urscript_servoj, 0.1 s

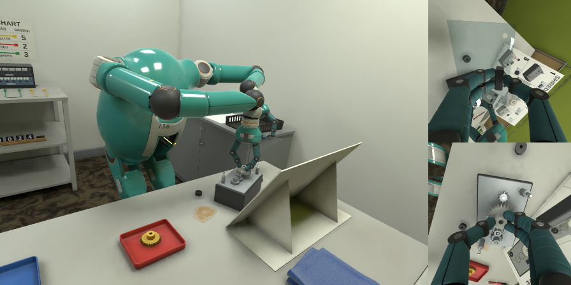R joints 102 27 -71 81 -98 92 -127, 502 30 121, 2 -3 -100, 93 37 1, 12, tips 0 -15 145, 12 14 146, -12 15 147. L joints 64 88 -47 141 -135 62 93, 487 230 187, 69 -17 -71, 72 25 64, 8, tips 0 12 145, 12 -13 146, -12 -13 146. Torso joints 430. Base. Camera 936 -712 519, -58 74 -35, 76 64 9
servoj([1.7719, 0.4775, -1.2334, 1.4180, -1.7051, 1.6111, -2.2213]) # right
rq_move(230) # right
set_thumb([0.000, -0.015, 0.145]) # right
set_index([0.012, 0.014, 0.146]) # right
set_middle([-0.012, 0.015, 0.147]) # right
servoj([1.1093, 1.5440, -0.8256, 2.4534, -2.3603, 1.0801, 1.6231]) # left
rq_move(238) # left
set_thumb([0.000, 0.012, 0.145]) # left
set_index([0.012, -0.013, 0.146]) # left
set_middle([-0.012, -0.013, 0.146]) # left
set_torso([0.430])
set_base([0.000, 0.000, 0.0000])

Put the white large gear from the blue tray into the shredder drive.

servoj([1.7645, 0.4747, -1.2395, 1.4161, -1.7121, 1.6023, -2.2220]) # right
rq_move(255) # right
set_thumb([0.000, -0.006, 0.142]) # right
set_index([0.012, 0.007, 0.144]) # right
set_middle([-0.012, 0.007, 0.144]) # right
rq_move(255) # left
set_thumb([0.000, -0.003, 0.138]) # left
set_index([0.012, 0.002, 0.139]) # left
set_middle([-0.012, 0.002, 0.139]) # left
set_base([0.000, 0.000, -0.0001])
